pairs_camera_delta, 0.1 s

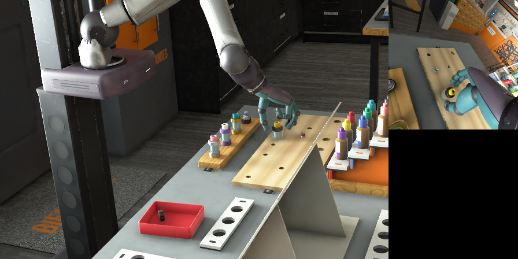R 228 -12 1774, 8 92 38, 98 -15 16, 45, tips 15 17 124, 24 77 125, 6 77 125, -10 40 66, -22 39 60. Base. Camera 733, -8 -92 -38

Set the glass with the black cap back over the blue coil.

position x=+1 y=+14 z=+7 rotation rx=+0.0 ry=+0.2 rz=-0.2 grip=-1 thumb thumb_x=+0 thumb_y=+0 thumb_z=+0 index index_x=+0 index_y=+0 index_z=+0 middle middle_x=+0 middle_y=+0 middle_z=+0 ring ring_x=+0 ring_y=+0 ring_z=+0 little little_x=+0 little_y=+0 little_z=+0 | base forward=+0 left=+0 turn_left=+0.0
